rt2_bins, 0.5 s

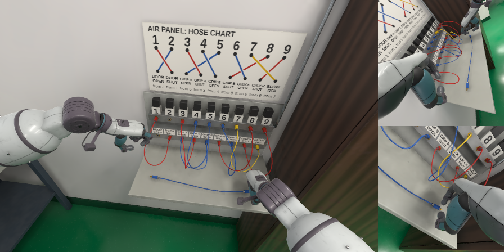R 773 -172 30, 16 -11 -98, 91 41 11, 12, tips 24 36 133, 26 81 136, 8 54 93. L 620 299 193, 20 6 -98, -81 57 -13, 13, tips 24 -35 133, 26 -81 135, 9 -55 92. Base. Camera 276 -102 708, 70 35 -63, 48 -88 4

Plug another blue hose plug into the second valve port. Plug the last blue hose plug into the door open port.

0 128 128 128 128 128 128 231 128 128 128 128 128 128 128 128 128 118 110 88 128 130 200 228 128 128 128 128 128 128 128 128 128 128 128 128
